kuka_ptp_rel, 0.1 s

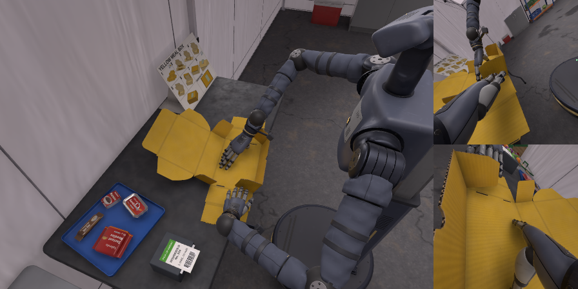R joints 75 28 -115 92 56 -25 25, 497 -29 753, 0 -3 -100, 51 86 -2, 96, tips -21 -27 105, 26 141 101, 3 153 102, -12 144 99, -33 115 94. L joints 7 53 -24 97 97 -64 -76, 407 253 768, 2 -17 -98, -13 98 -17, 30, tips 55 -104 74, 27 -144 96, 4 -154 102, -17 -145 97, -40 -122 86. Torso joints 697. Base. Camera 260 770 1759, 28 -62 -73, -92 -38 -3

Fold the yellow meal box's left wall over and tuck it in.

R: PTP_REL {A1 -0.01, A2 0.01, A3 0.02, A4 0.03, A5 -0.05, A6 -0.02, A7 0.04}
L: PTP_REL {A1 -4.00, A2 1.74, A3 2.20, A4 1.66, A5 1.09, A6 2.99, A7 0.31}
L: GRIP(29.3)
